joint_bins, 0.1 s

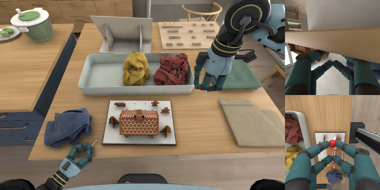R joints 89 56 -72 120 -82 105 64, 399 -196 351, 0 0 -100, -100 0 0, 12, tips 19 -14 131, 19 15 131, -19 7 128, -19 -7 129. L joints -38 55 -33 92 -144 -50 82, 281 257 29, 85 -50 -16, 51 86 1, 12, tips 19 13 131, 19 -15 131, -19 -6 128, -19 8 128. Torso joints 837. Base. Head 0 55. Camera 124 1 686, 57 0 -82, 0 -100 0

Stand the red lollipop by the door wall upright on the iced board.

128 128 128 128 128 128 128 0 128 128 128 128 128 128 128 128 128 128 128 128 127 129 129 130 129 129 127 0 128 128 128 128 128 128 128 128 128 128 128 128 128 128 128 128 128 128
